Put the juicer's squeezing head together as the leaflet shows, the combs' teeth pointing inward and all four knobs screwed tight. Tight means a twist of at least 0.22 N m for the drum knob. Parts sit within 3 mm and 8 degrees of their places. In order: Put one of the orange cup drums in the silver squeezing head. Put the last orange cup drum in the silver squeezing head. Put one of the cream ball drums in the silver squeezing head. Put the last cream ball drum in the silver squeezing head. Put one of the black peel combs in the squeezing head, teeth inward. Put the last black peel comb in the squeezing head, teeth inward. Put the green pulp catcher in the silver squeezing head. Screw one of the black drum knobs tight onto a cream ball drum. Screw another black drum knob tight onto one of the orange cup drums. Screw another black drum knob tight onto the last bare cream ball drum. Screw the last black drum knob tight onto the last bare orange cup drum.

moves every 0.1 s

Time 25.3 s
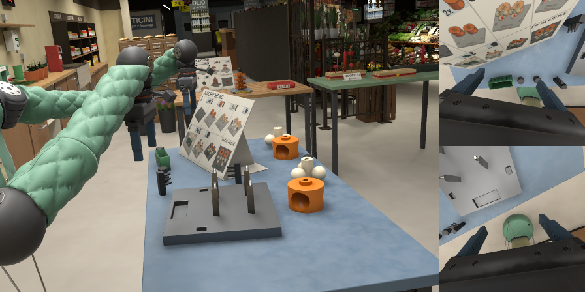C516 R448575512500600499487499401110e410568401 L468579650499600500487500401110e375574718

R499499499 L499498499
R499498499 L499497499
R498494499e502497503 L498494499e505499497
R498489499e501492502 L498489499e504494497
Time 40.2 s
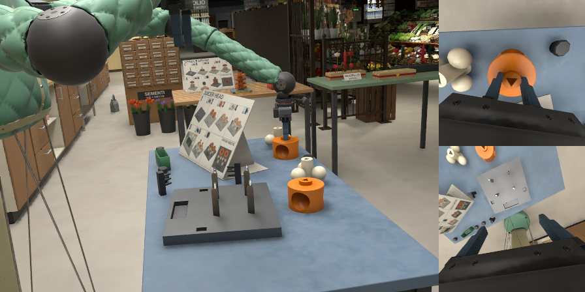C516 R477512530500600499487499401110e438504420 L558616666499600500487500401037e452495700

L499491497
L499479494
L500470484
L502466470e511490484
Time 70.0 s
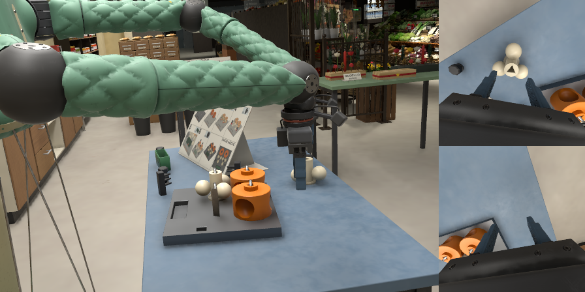C516 R537588472500600500489500401062e427515409 L564604591499600500447500416062e473490662

L501499501
hold
L499498500
hold
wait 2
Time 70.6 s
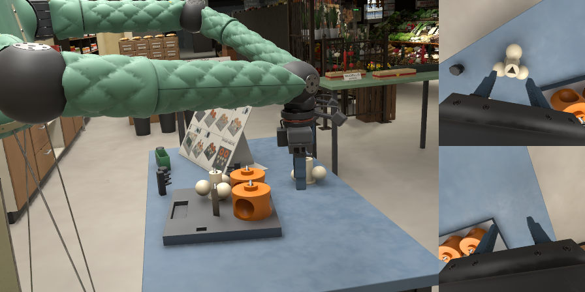C516 R537588472500600500489500401062e427515409 L564604591499600500446500416062e473491662

L499505501
L499512501
L499518501
L499521500e504522480
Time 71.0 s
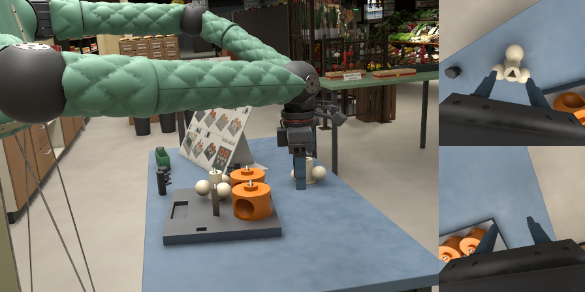C516 R537588472500600500489500401062e427515409 L564609591499600500446500416062e473494660

L498521500
L500516500
L499510501
L498506501
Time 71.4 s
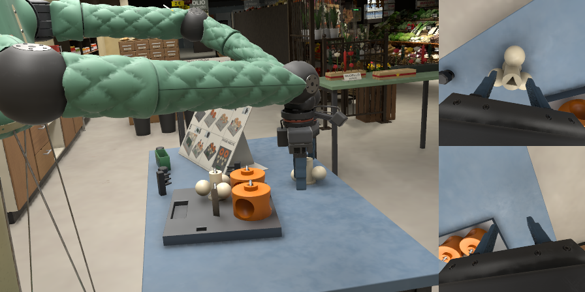C516 R537588472500600500489500401062e427515409 L564617591499600500446500416062e473499658

hold
L499499500
hold
hold
L499498501500500500460
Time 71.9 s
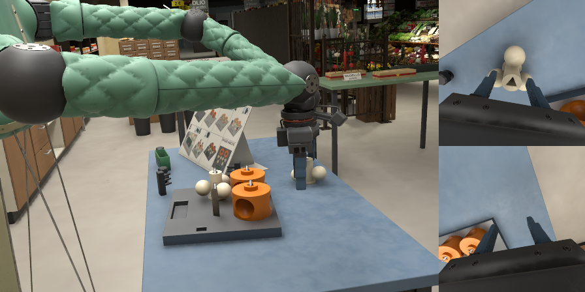C516 R537588472500600500489500401062e427515409 L564618591499600500446500416062e473499658

L499498501500500500460
L499498501500500500460
L499498501500500500463
L498496500
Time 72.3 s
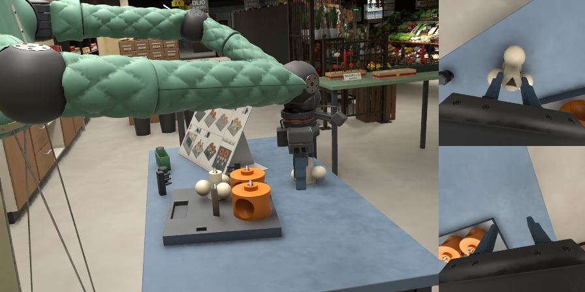C516 R537588472500600500489500401062e427515409 L564618591499600500446500416037e473500658

L496485498
L493473495500501499500e503491494
L483466486500504500500
L472464477500506500500
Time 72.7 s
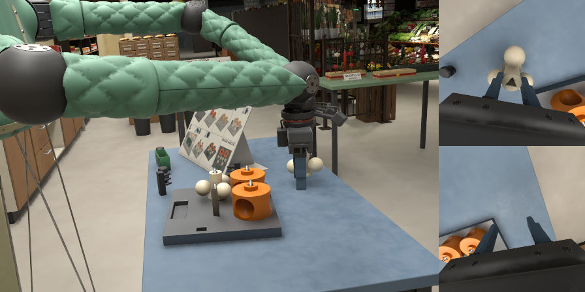C516 R537588472500600500489500401062e427515408 L559607586500600500443500418037e473492660

L468465472500506500500
Re508504510 L467467471500507500500e503485491
L467469471500507501500e503484489
L467470472500507501500e503487489
